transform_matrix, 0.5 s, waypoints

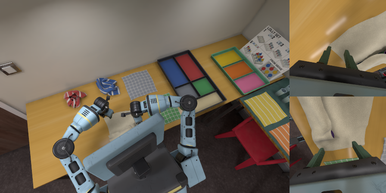R 467 -102 898, 0 0 -100, 100 1 0, 89. L 582 80 885, 0 0 -100, -77 -64 0, 43. Base. Camera 133 23 1943, 41 -22 -89, -40 -91 4
right matrix: -0.006 1.000 -0.003 0.467 1.000 0.006 0.004 -0.102 0.004 -0.003 -1.000 0.898; gripper: 0.089
left matrix: 0.640 -0.768 0.000 0.582 -0.768 -0.640 -0.003 0.080 0.002 0.002 -1.000 0.885; gripper: 0.043
base: 0.000 0.000 0.000

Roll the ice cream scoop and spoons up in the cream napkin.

right matrix: -0.006 1.000 -0.003 0.509 1.000 0.006 0.004 -0.118 0.004 -0.003 -1.000 0.887; gripper: 0.080
left matrix: 0.334 -0.943 0.000 0.581 -0.943 -0.334 -0.004 0.096 0.004 0.001 -1.000 0.879; gripper: 0.040
